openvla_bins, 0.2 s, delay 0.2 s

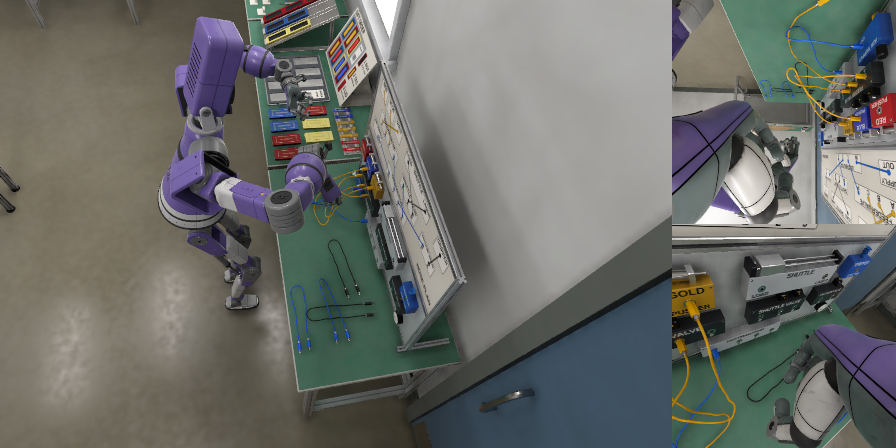R -29 -98 1553, -16 25 95, 67 74 -8, 10, tips 18 29 106, 18 65 108, 6 44 74, -10 41 66. L -96 -439 1672, 68 38 -62, 26 -92 -28, 7, tips 18 -31 106, 18 -63 108, 6 -43 74, -10 -40 66. Base. Camera 1576, 8 -52 -85

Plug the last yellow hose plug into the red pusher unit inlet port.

128 128 128 128 128 128 26 128 128 128 128 128 128 128 128 128 128 128 128 128 128 128 128 128 128 18 128 128 128 128 128 128 128 128 128 128 128 128 128 135 128
